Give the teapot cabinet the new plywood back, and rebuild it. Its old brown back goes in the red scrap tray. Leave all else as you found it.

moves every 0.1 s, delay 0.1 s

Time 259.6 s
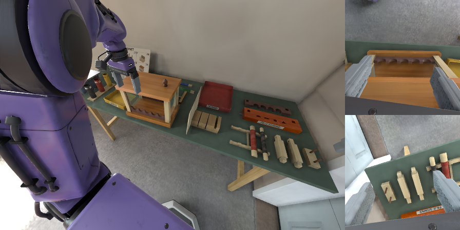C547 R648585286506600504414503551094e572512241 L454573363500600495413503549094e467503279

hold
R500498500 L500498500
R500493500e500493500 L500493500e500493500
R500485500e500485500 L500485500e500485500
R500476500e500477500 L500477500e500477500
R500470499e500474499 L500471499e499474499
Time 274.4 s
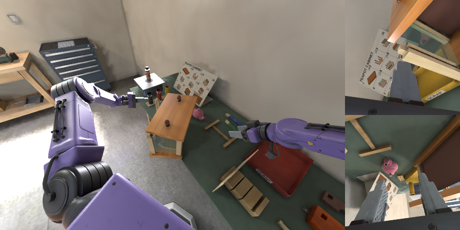C547 R581615338470571564411503455050e595520236 L457625409595518527493593464000e418556330

R511506477505504503500 L488531487479495507540e510496503
R506504488 L490532487479495507540e511499505
L491534486480495507540e511501505
L492534485480494507517
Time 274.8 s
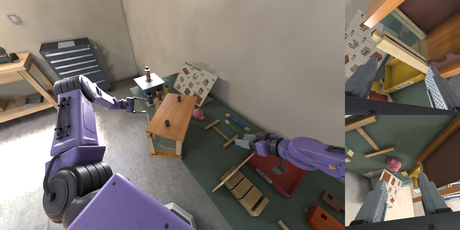C547 R585616330470566569409502459050e607525224 L453637404591533526489579440088e421554331

L494534485480494508500
L497533484479494508500
L500534483479495507500
L502535483479495507500
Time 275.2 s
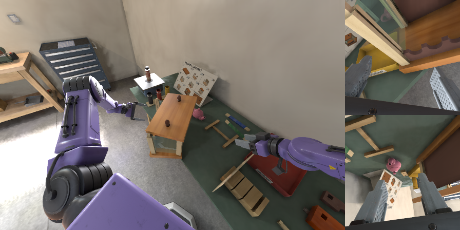C547 R585616329471566569409502459050e607525224 L451650398585548523487560421094e425555333

L503536483480495507500e519513509
L504536483480494508500
L505537483480494508500
L506536483480494507500
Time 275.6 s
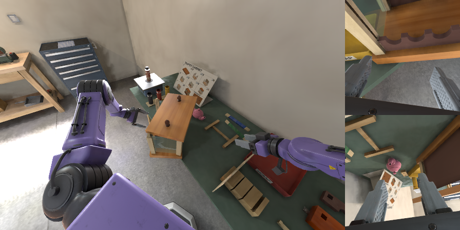C547 R585617329471566569409502459050e607525224 L452664391579559514489537408094e432560335

L506535483480495507500
L506532483481495507500
L506529485483496506500
L505523487487496505500
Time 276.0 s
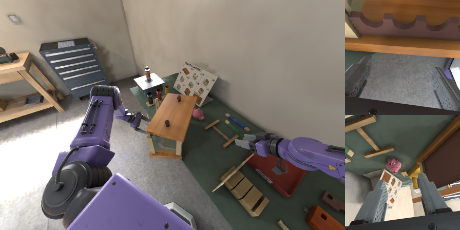C547 R585617329471566569409502459050e607525224 L454677385573568503493512401094e437566337

L505516491491497503500e512512502
L503508495
L501504497498500501500
L500501499
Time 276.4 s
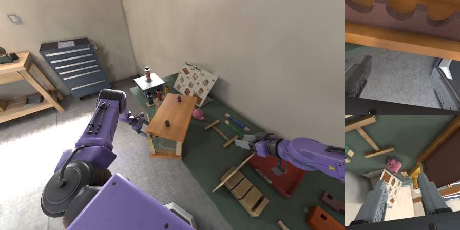C547 R585617329471566569409502459050e607525224 L455683381571571498496501400094e441572338

hold
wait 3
R501500498
R502499498
hold
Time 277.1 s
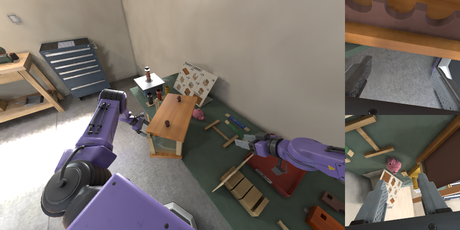C547 R585617329471566569409502459050e607525224 L455683381570571498496501400094e442572338

hold
R500500500
hold
L501500500
L505500500
L510499500
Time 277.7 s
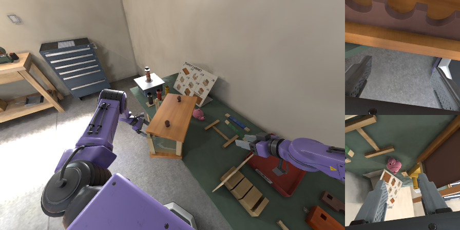C547 R585617329471566569409502459050e607525223 L455683381570571498496501400094e442572338

L514499500
L516499499
L516500496500498500500
L514500493500497500500
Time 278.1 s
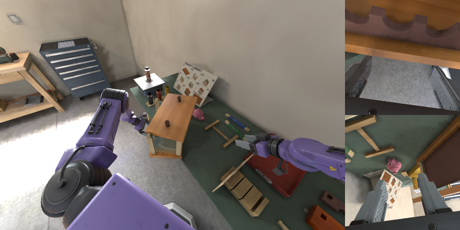C547 R585617329471566569409502459050e607525223 L460683381570571498496501400094e444571338

L511500490500495500500
L513499489500495499500
L516498489500493499500
R504501499500500501500 L521498488500493499500
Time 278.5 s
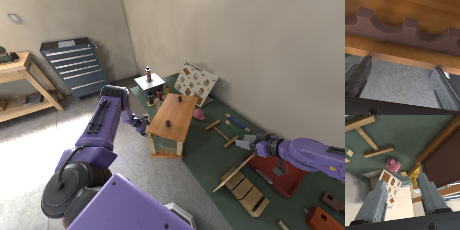C547 R586617329471566569409502459050e609525223 L463683377570571501500501400094e447568338

L520499488500493500500
L519499488500493499500
L518499489500492499500e505492499
L517499488500492499500
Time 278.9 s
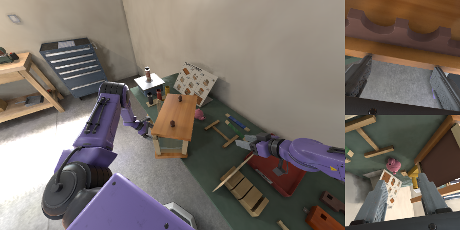C547 R585617329470566569409502459050e608525223 L467683373569572506507502400094e447563338

R501500500 L516499489500492499500
L515499489500492499500
L515500491500493499500
L513500492500494499500
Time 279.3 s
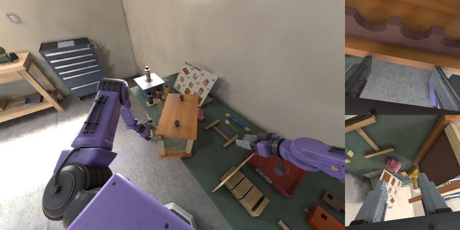C547 R585616329470566569409502459050e607525223 L471682369569572512515501401094e448560338

L510500495500495499500
hold
hold
hold
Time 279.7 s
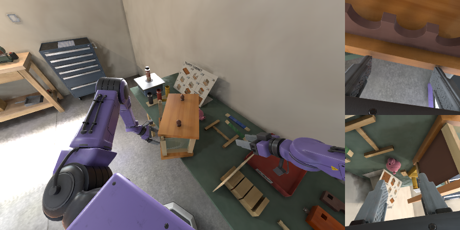C547 R585616329470566569409502459050e608525223 L472682366568572514519501402094e448558337

R502501500 L512499501500497499500
L518499499500496499500
L523499498500495499500
L522499497500494499500e507498500
L522499498500494499500
